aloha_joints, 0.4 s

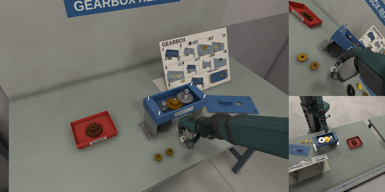R joints 41 5 129 9 0, 419 -289 71, 0 0 -100, 76 -65 0, 9, tips 15 29 125, 15 63 126, 6 44 67. Torso joints 479. Base. Camera 369 170 699, 32 -65 -69, -88 -47 3
[0.710, 0.082, 2.253, 0.159, -0.001, 0.10, 0.015, 0.029, 0.125, 0.015, 0.063, 0.126, 0.006, 0.044, 0.067, 0.479, 0.000, 0.000, 0.000]

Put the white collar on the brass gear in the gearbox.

[0.724, 0.027, 2.026, 0.444, -0.003, 0.00, 0.015, 0.035, 0.123, 0.016, 0.057, 0.124, 0.006, 0.044, 0.068, 0.478, 0.000, 0.000, 0.000]
